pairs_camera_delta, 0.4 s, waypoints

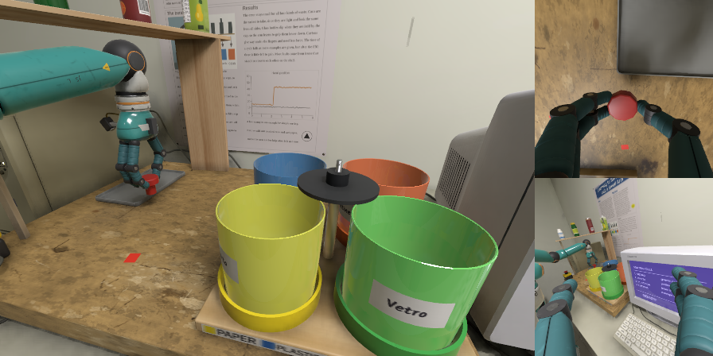R 416 3 -63, -45 -28 85, 89 -5 46, 126, tips 0 -75 146, 12 74 147, -12 74 147. L -268 -2 534, -1 92 39, 25 -37 89, 32, tips 0 25 145, 12 -24 146, -12 -25 146. Base. Head 30 23. Camera 281, 0 -92 -39

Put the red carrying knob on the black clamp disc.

R: position x=+0 y=-1 z=+0 rotation rx=+0.1 ry=+0.0 rz=+0.0 | L: position x=+124 y=-23 z=-76 rotation rx=+0.3 ry=-19.0 rz=-8.4 grip=-15 thumb thumb_x=+0 thumb_y=-20 thumb_z=-7 index index_x=+0 index_y=+15 index_z=-5 middle middle_x=+0 middle_y=+17 middle_z=-5 | head pan=+0.0 tilt=-0.1
